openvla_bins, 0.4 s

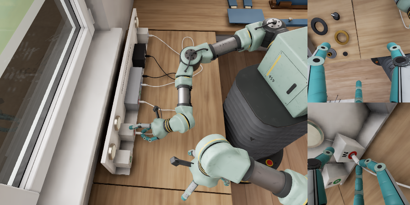R -53 146 990, -74 28 61, 66 42 62, 46, tips 0 -73 147, 7 6 146, -9 6 147. L 151 240 665, 4 51 86, -29 -82 50, 142, tips 0 82 147, 71 -41 147, -71 -41 147. Base. Camera 1690, -4 -51 -86

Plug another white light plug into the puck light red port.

126 128 129 128 128 128 65 128 128 128 135 125 131 121 124 131 128 128 128 128 128 128 255 128 128 128 128 128 128 128 128 128 128 128 128
